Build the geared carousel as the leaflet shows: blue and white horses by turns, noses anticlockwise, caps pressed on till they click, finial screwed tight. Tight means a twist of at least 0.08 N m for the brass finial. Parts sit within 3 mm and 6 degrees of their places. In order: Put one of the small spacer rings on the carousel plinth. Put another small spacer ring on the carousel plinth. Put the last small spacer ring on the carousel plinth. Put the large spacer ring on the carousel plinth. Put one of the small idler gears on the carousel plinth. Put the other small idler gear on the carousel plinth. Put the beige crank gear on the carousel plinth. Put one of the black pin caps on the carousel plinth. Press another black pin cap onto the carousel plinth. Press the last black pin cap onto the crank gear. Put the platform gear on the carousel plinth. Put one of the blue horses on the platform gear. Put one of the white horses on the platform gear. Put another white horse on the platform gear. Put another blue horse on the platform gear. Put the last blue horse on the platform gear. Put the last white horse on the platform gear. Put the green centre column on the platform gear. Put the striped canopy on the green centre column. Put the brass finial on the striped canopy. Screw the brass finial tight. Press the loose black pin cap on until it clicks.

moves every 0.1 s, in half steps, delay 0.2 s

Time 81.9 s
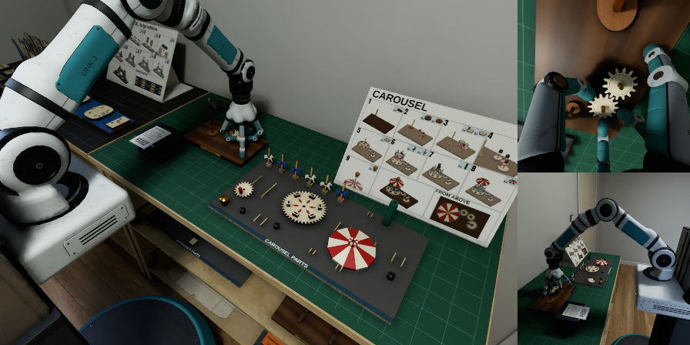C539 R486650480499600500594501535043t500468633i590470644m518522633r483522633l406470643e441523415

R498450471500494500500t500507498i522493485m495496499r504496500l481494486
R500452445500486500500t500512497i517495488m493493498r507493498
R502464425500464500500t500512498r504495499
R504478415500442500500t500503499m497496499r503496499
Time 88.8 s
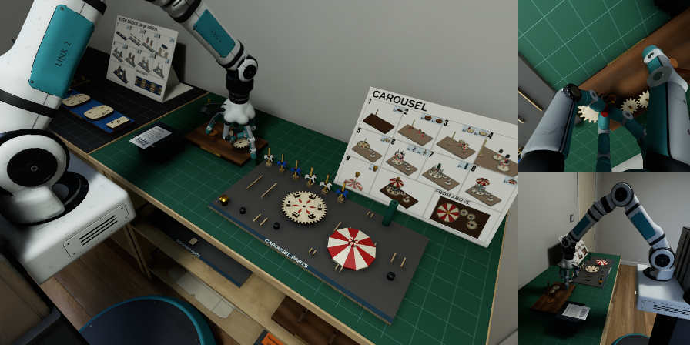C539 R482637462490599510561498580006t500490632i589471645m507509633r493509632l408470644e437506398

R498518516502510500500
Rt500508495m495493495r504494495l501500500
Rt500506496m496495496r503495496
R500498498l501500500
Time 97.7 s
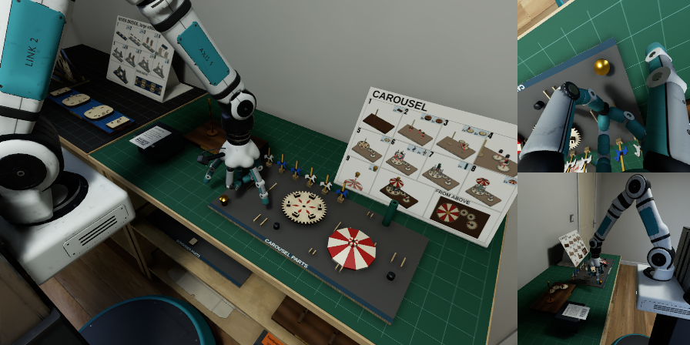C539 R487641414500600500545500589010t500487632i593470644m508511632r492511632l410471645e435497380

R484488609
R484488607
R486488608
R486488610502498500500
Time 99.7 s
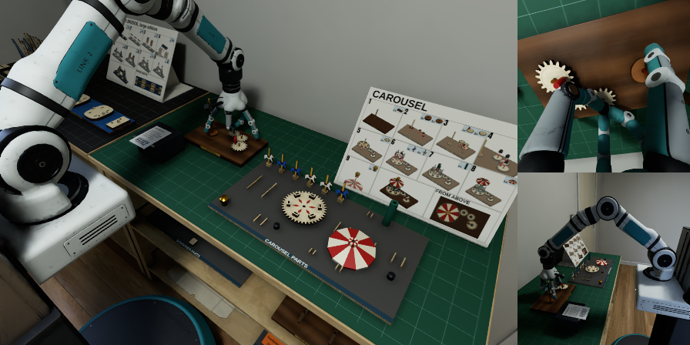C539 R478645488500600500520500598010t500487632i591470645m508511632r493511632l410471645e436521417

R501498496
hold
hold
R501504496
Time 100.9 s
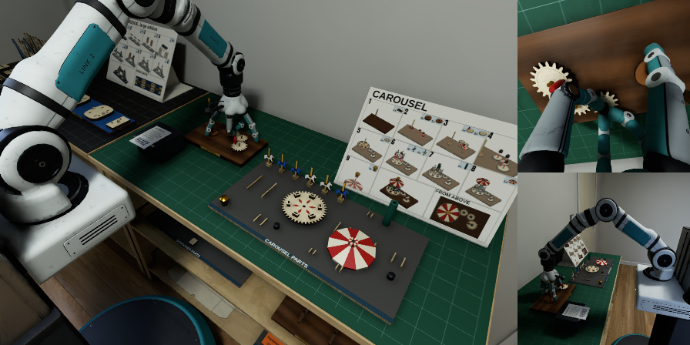C539 R479648488500600500520500598010t500487632i591470645m508511632r493511632l411471645e437523418

R500516498
R500520498
R500522498
hold
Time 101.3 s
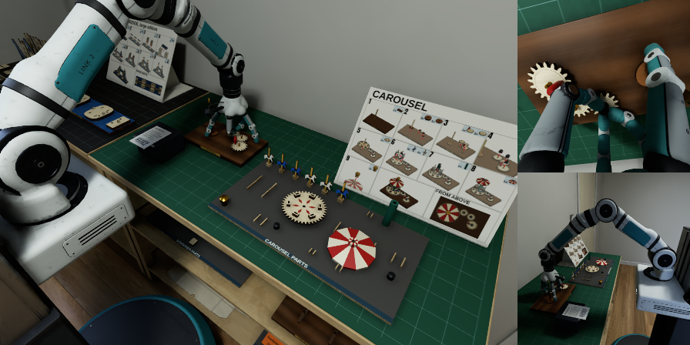C539 R479649488500600501520499598010t500487631i591470645m508511632r492511631l411471645e437524419

hold
R501510496
R501500496
R501496496
R501494496
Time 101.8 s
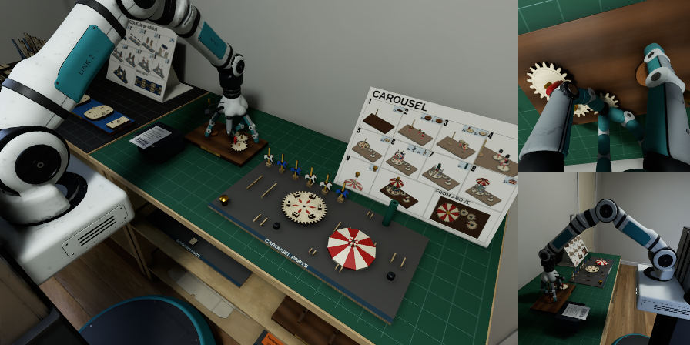C539 R479649488500600501520499598010t500487631i591470645m508511631r492511631l411471645e437524419

hold
R500494498m490485486r510486486
hold
hold
Rt500509493m494492493r505492493
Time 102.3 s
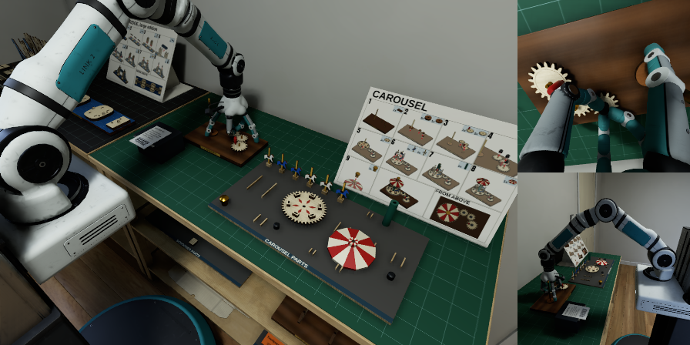C539 R479649488500600500520500598010t500487632i591470645m508511632r493511632l411471645e437523418

Rt500501500m499500500r500500501
Rt500499500m500501500r500501500
Rr499501500
Rt500499499m501501499
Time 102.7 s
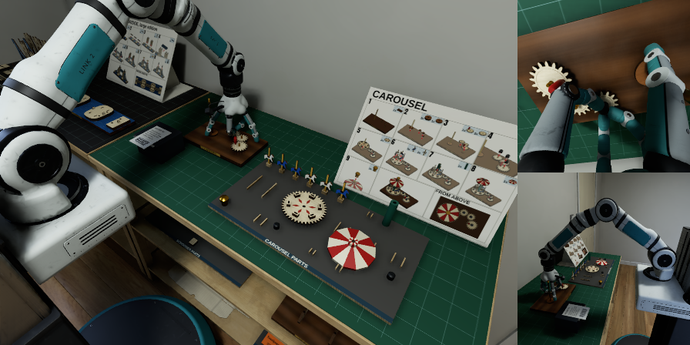C539 R479648488500600500520500598011t500487632i591470645m508511632r492511632l411471645e437523418

Rt500499499r499501499
Rt500496499m503504499r498503499
R501494496t500496500r497504500
R501476494500502500500i504499498m502502500r498503500l496499498
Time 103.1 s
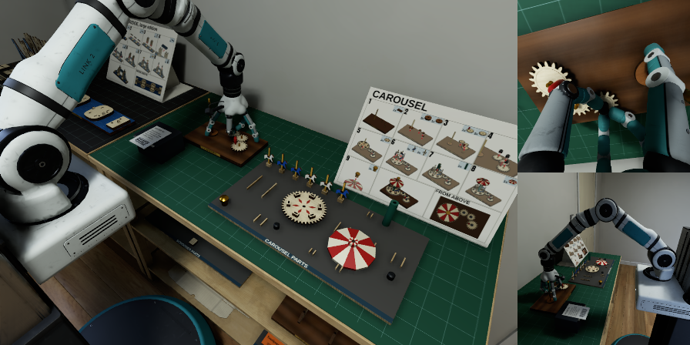C539 R479648488500600500520500598015t500485632i591470645m509513632r491513632l411471645e437523418

R502454490500510500500t500498501i512496493m501501501l486496492
R509446467500528500500i516495489m501501501r499501501l484495491
R519450441500548500500i514496490l485495490
R526466420500562500500t500499500i508498493l488496491
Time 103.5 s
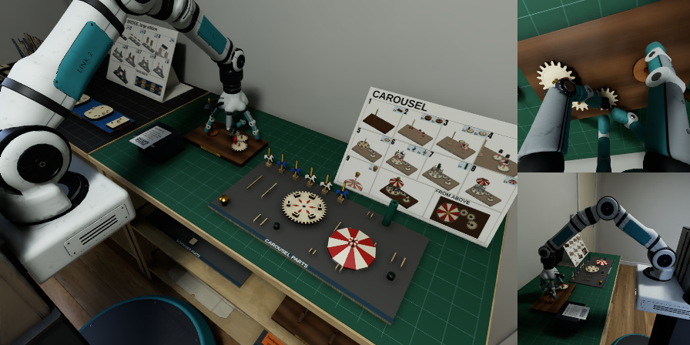C539 R479643487500600500523500597022t500481632i595469643m511516632r489516632l407470643e436520416

R529484408500570500500i506498495l491497493
R533498399500564502500i507498494
R537504389500550502500i507498494
R538506385500528500500i504499496
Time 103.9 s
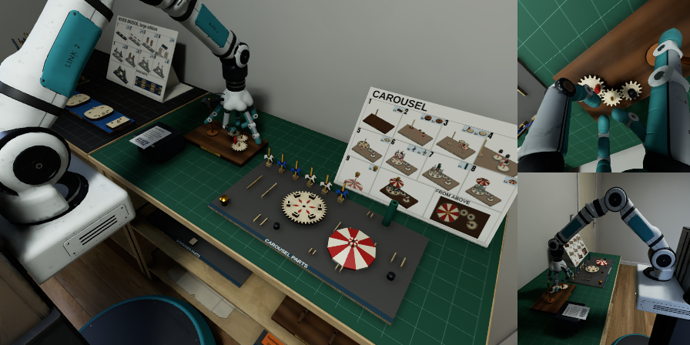C539 R484636472500600501562499578024t500480632i607466635m512517633r488516633l390464632e436511406

R536504383i502499498l499500499
R536504383
R536506383498500500500
R536508385l498499498
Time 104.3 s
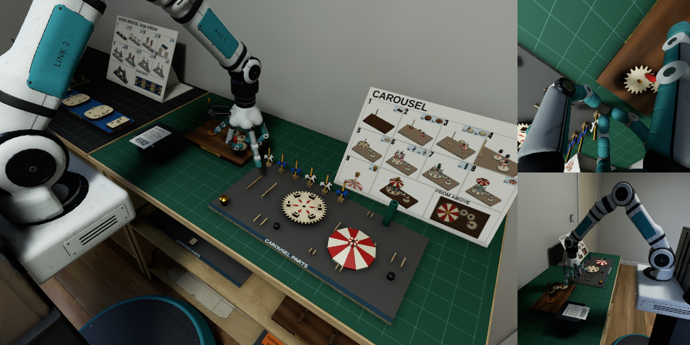C539 R492637448500600501579500561024t500480632i612464630m512517633r488516633l389464631e438505395

R536506385
R538506385
R538506385
R536508385
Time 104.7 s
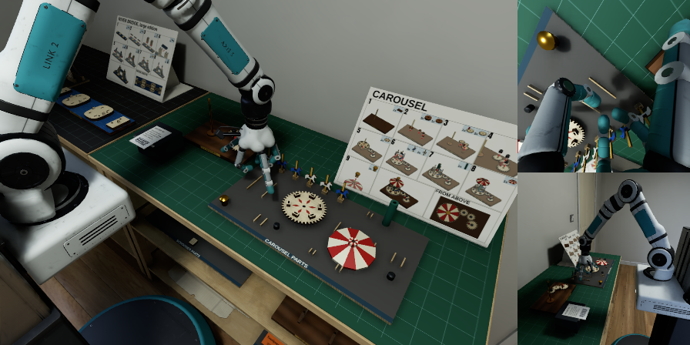C539 R499639423500600501579500561024t500480632i613463629m512517633r488516633l388464630e441502384

R536510385
R534516393
R529524406
R519528434
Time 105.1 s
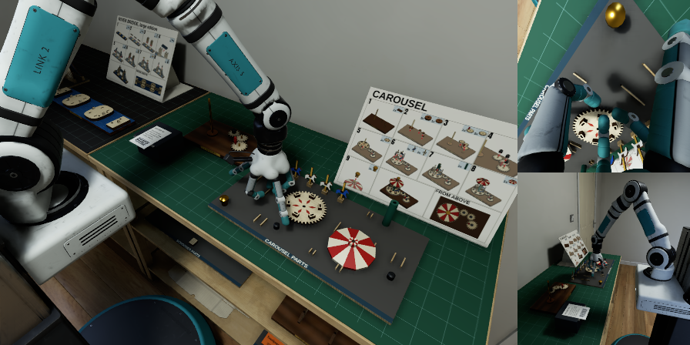C539 R508641398500600501579500561024t500480632i613463629m512517633r488516633l387463629e446501374

R510528465
R503518488
R500506498
hold
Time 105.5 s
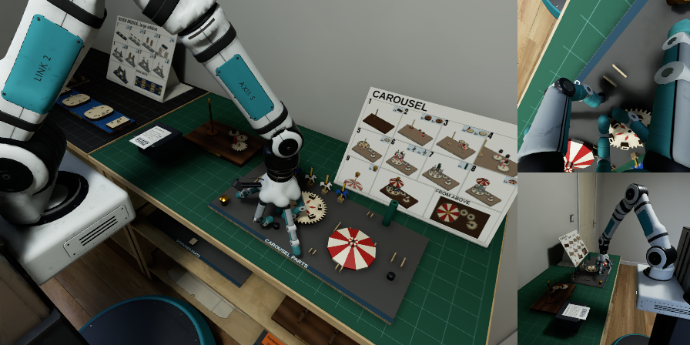C539 R512647383499600501579500561024t500480632i613463629m512517633r488516633l387463629e451504369

R498498500
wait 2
R496498499
R496498501
hold
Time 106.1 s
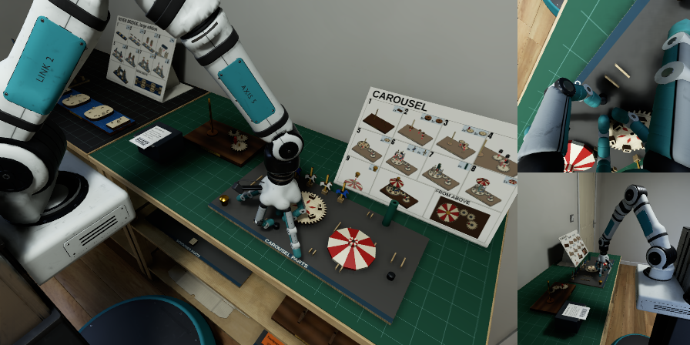C539 R512648383500600500579500561024t500480632i613463629m512517633r488516633l387463629e452504369

hold
hold
R499514496
R499526494
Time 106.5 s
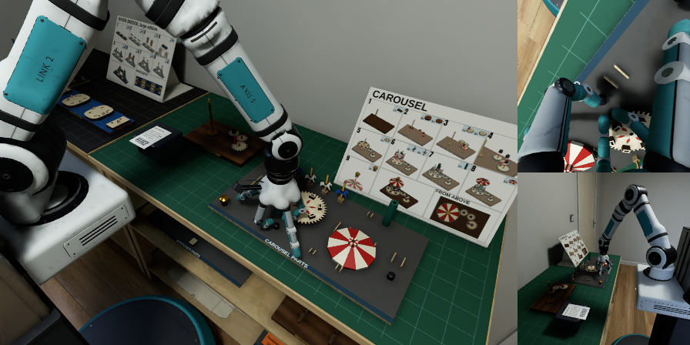C539 R512648383500600500579500561024t500480632i613463629m512517633r488516633l387463629e452504369

R501528496
R500520498
R498510498
hold
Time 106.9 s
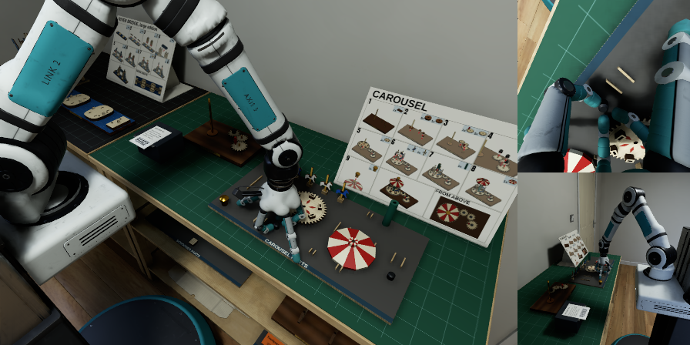C539 R512653383500600500579500561024t500480632i613463629m512517633r488516633l387463629e455507369

hold
Rt500501500m499498500r501498500
R498498500t500505500m497496500r503496500
Rm497496500
Rt500505501m497496500r503495500
Rt500505501m497496500r503495500
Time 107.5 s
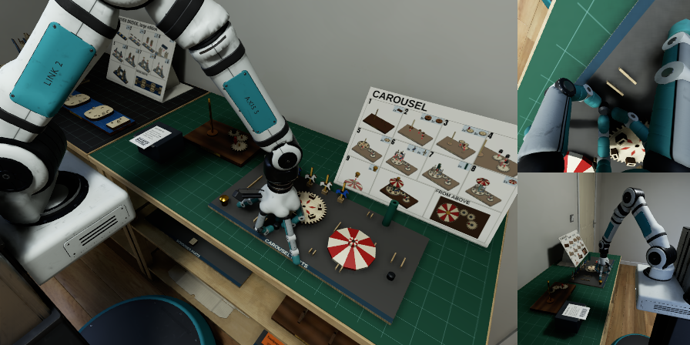C539 R512654383500600500579500561019t500482632i613463629m511515633r490514633l387463629e456508369

Rt500505500m497496500r503495500
Rt500503497m498497497r502497497
Rt500510491i497501503m494492492r506492491l503501502
Rt500516484i494502505m490487486r510487485l506502505
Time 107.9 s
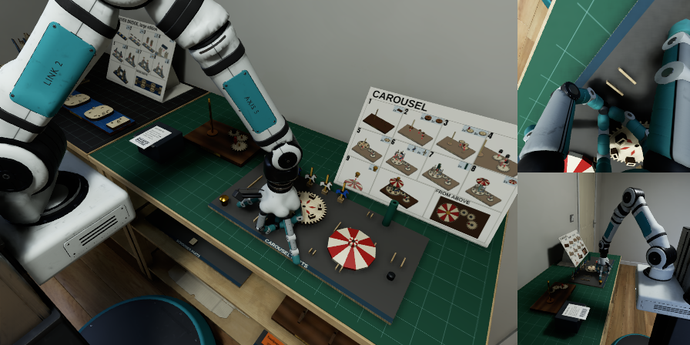C539 R512654383500600500579500561012t500486634i613463629m509512634r492511634l387463629e456507369

R498492500t500518484i493502506m490486486r511486485l508503507
R498482500i494502505l506502505
R498472500i494502505l504501503
R498470498i494502505
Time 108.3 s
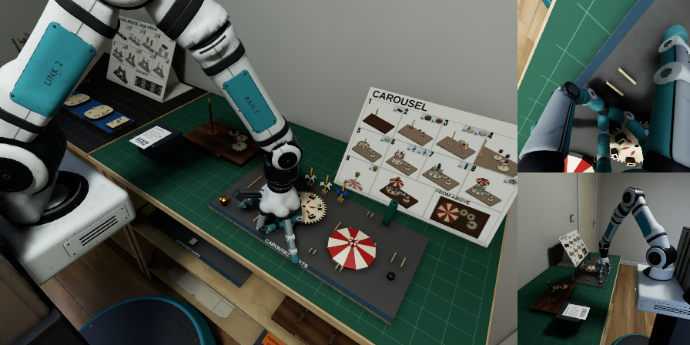C539 R512653383500600500579500561010t500487632i608465634m508511632r492510632l395466636e455507369

R498480498i494502504l501500501
hold
hold
Ri495502503
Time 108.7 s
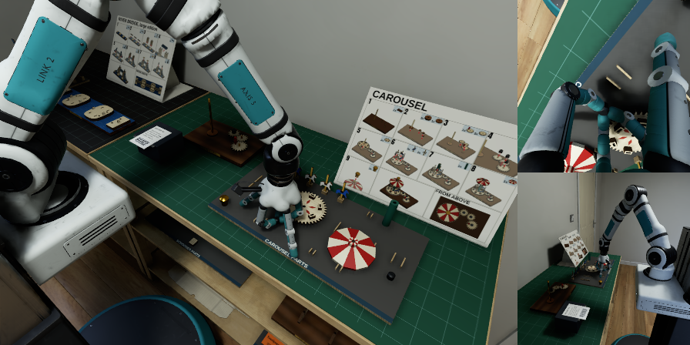C539 R512649383500600500579500561010t500487632i602467639m508511632r492510632l400467640e452505369

R498494500i494502504
R498476500
R500454502
R499428514
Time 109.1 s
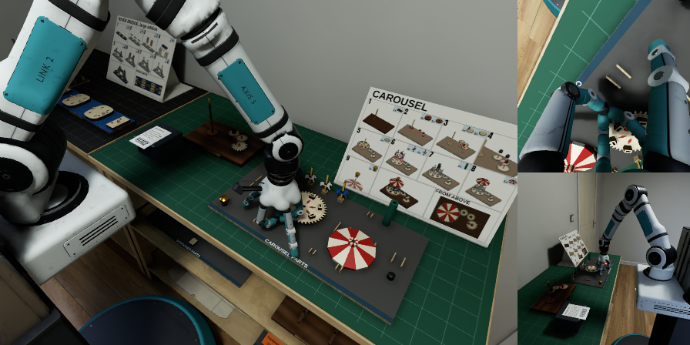C539 R512648383500600500579500561010t500487632i595469643m508511632r492510632l400467640e452504369

R501410533
R503416560i500500499l501501501
R506436585
R508464604
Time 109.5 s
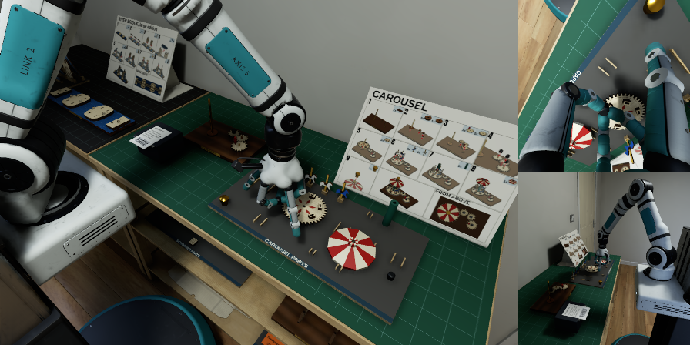C539 R513632388500600500579500561010t500487632i593470644m508511632r492510632l400467640e443499368

R508484612i497501501
R507494614
R508496612
R506498612
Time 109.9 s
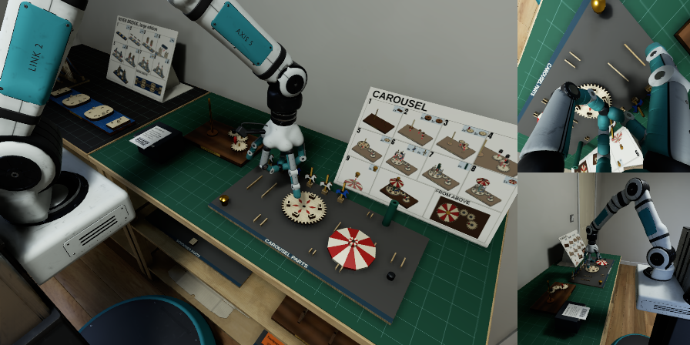C539 R515625411500600500579500561010t500487632i592470644m508511632r492510632l401468640e441499375

R506500612
R506498614
R504498613
R489498612
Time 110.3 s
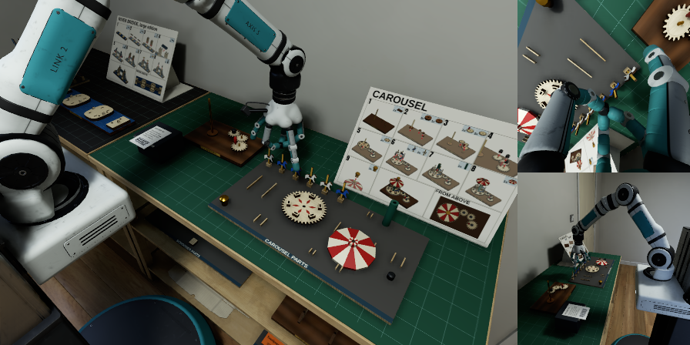C539 R516625436500600499579501561010t500487632i590471645m508511632r492510632l401468640e445505387

R474498609
R453498600
R433498588
R415502571
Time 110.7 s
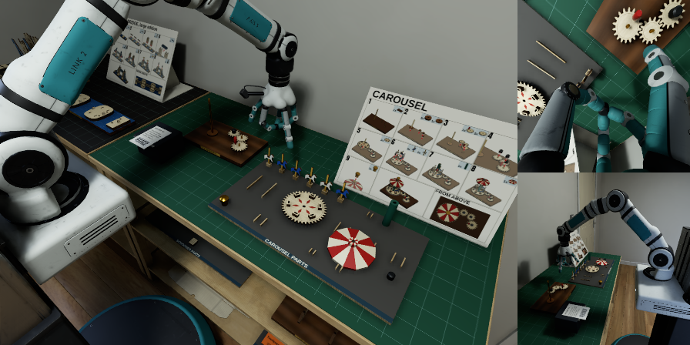C539 R513625460500600499579501561010t500487632i590471645m508511632r492510632l401468640e447513399

R405508557
R410532546
R424556537
R450572522
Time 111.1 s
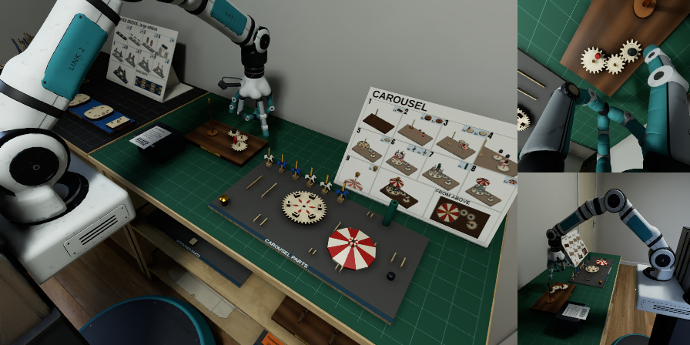C539 R495627475500600500579500561010t500487632i590471645m508511632r492510632l401468640e440513406

R475570509
R492554500
R498532500
R498512498
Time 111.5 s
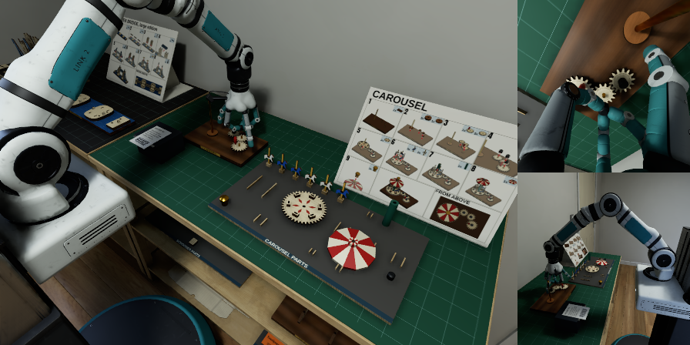C539 R485642480500600500579500561010t500487632i590471645m508511632r492510632l401468640e438518412

hold
R501498496
hold
hold
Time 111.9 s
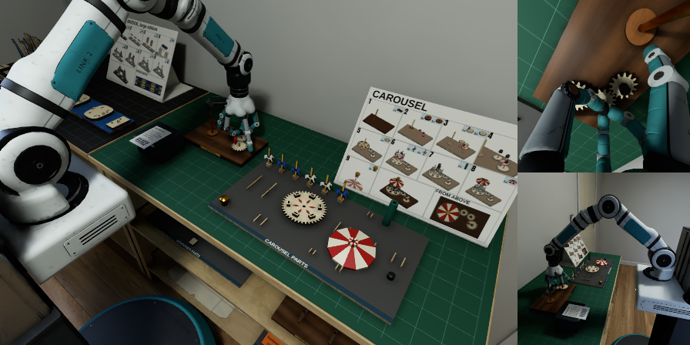C539 R485644480500600500579500561010t500487632i590471645m508511632r492510632l401468640e439519414

hold
hold
R503498497
Rm489486486r511486487
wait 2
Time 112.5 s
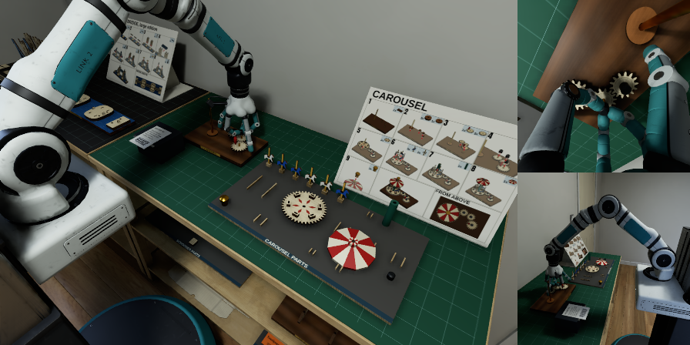C539 R486645480500600500579500561010t500487632i590471645m508511632r492510632l401468640e439520413

R500504498500498500500
R500510498
R500514498
R500512498
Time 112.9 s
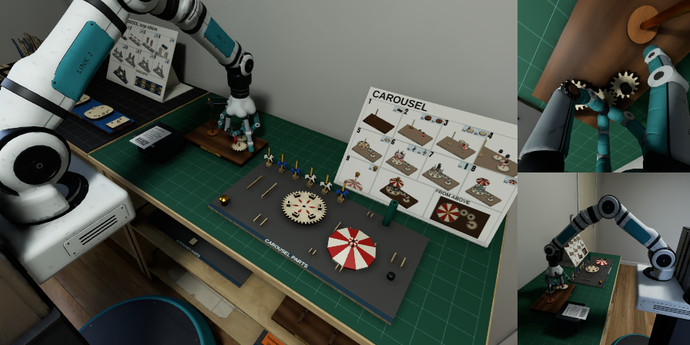C539 R486645480500600500578500562010t500487632i590471645m508511632r492510632l401468640e439520414

R498506498
hold
hold
R500506498
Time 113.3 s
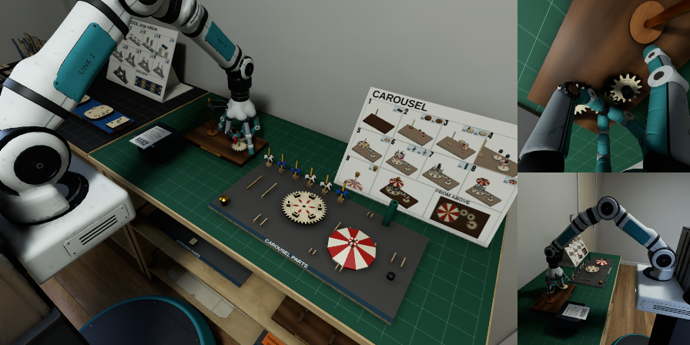C539 R486648480500600500578500562010t500487632i590471645m508511632r492510632l401468640e440521415

R500514498
R500518498
R498520498
R498520498
hold
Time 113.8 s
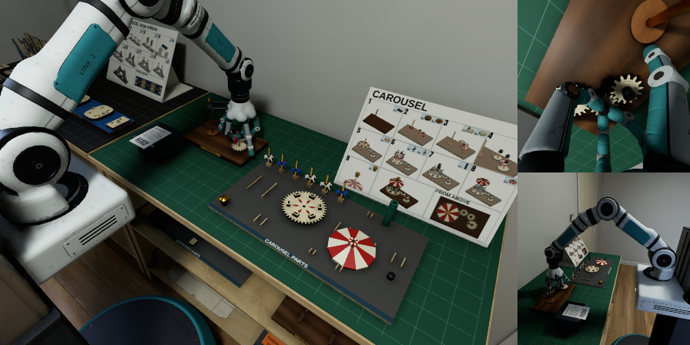C539 R486649480500600500578500562010t500487631i590471645m508511632r492510632l401468640e440522415

hold
R499508496
R499498496
R498494498
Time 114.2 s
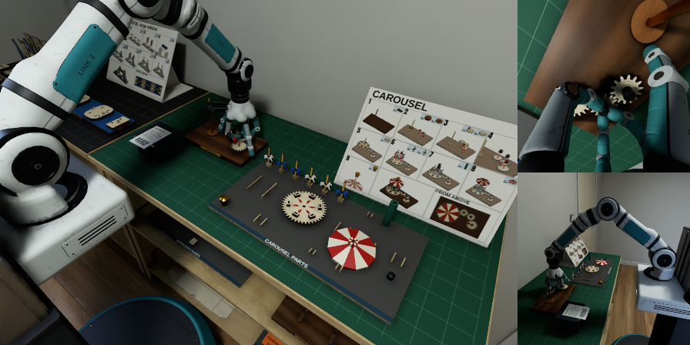C539 R486649480500600501578499562010t500487631i590471645m508511631r492510632l401468640e440522415

R498492498r511486486
hold
hold
Rt500509493m495492494r506492493
Rt500499500m500499500r500499500
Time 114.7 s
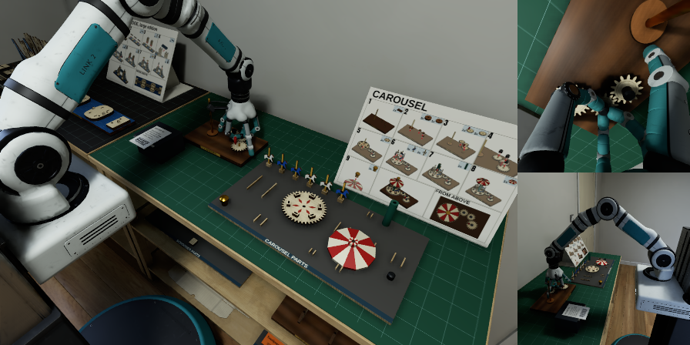C539 R486649480500600500578500562010t500487632i590471645m507511632r492510633l401468640e440522415

Rm501500500r500501500
Rm500501499
Rt500500499m500501499r500501499
Rt500499499m501501499
Rt500495499i501500499m503503499r498503499l499500499
R501494496t500495500i511496494m503503500r497504499l494498495
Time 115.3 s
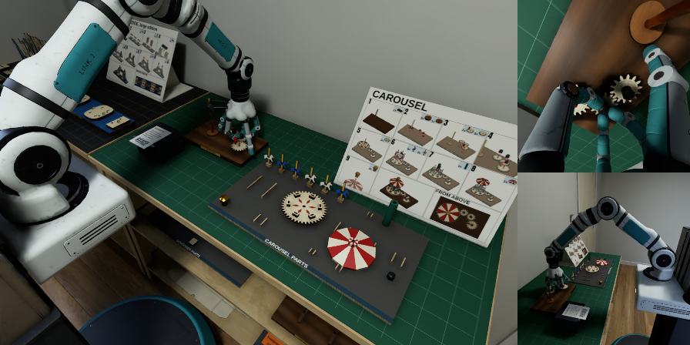C539 R486648480500600500578500562014t500485633i590471645m508513633r490512633l401468640e440521415

R501476496i516495490r498504499l491497493
R505456495i514495491r499502500l491497493
R520440482i511496492
R538436465t500499500i507498495m501501500l492497493
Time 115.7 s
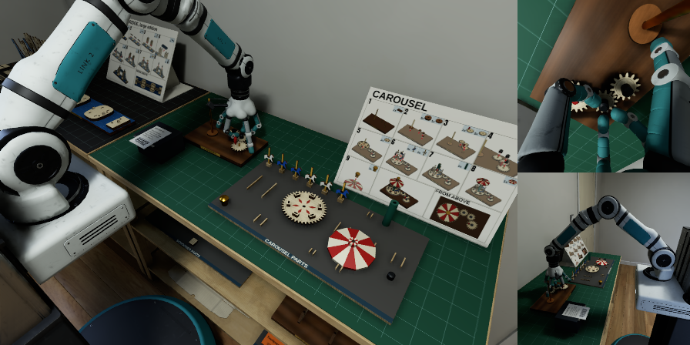C539 R486645480500600500578500562023t500480632i601467638m511516632r488516632l398467638e439520414

R563448446i506498496
R580468434i505499496
R588486425500496500500i503499497l496499496
R589494421500492500500
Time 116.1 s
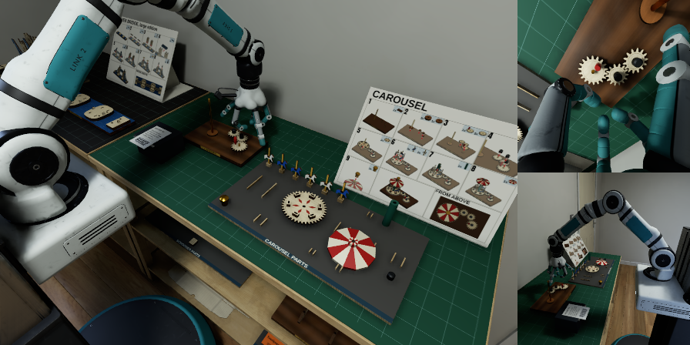C539 R496634471500600500578500562024t500480632i610464631m512516632r488516632l390464632e440515407

R584498416500492500500
R579498413498490500500l497499497
R572498407498488498500
R566500404500488498500
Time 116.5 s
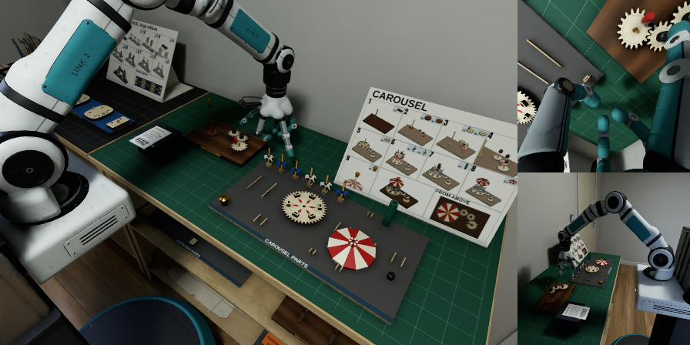C539 R515632455499600501575500566025t500479632i612464629m512517632r488516632l390465632e448515400

R561500401500488500500
R557498400498486500500l498499498
R555498398498486500500
R553498397500486500500
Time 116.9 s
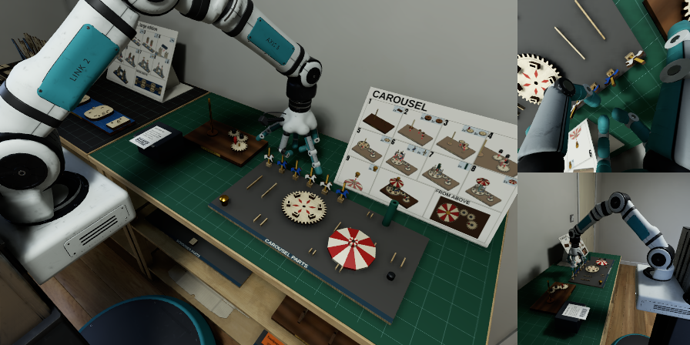C539 R529633434499600501568500573025t500479632i612464629m512517632r488516632l388464630e455515391

R553500397500486500500l500500499
R553498397498484498500
R554498395498484498500
R553498397500486500500l497499497
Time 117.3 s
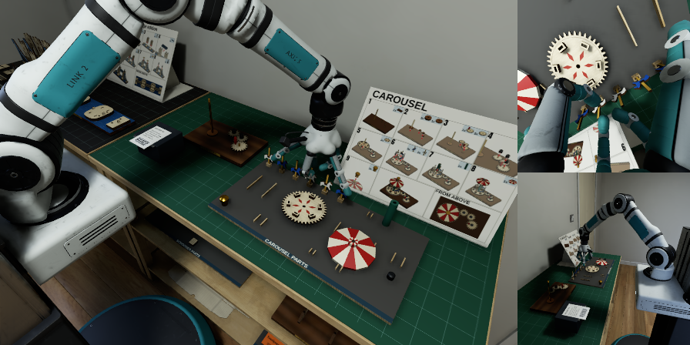C539 R541633412499600501560500580025t500479632i612464629m512517632r488516632l388464630e460515381

R553500397500486500500l496499496
R553498397498484500500l496499496
R552498397498486498500l496499496
R552498397500486498500
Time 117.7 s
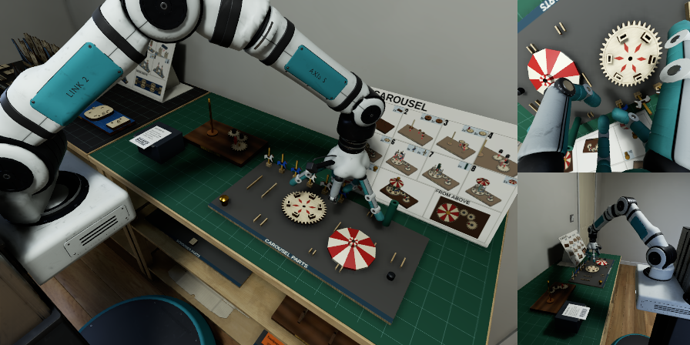C539 R553633389499600501550500587025t500479632i612464629m512517632r488516632l390464632e466519372

R552500397500486500500
R553502399498488500500
R553510401498490498500
R548522404500490498500
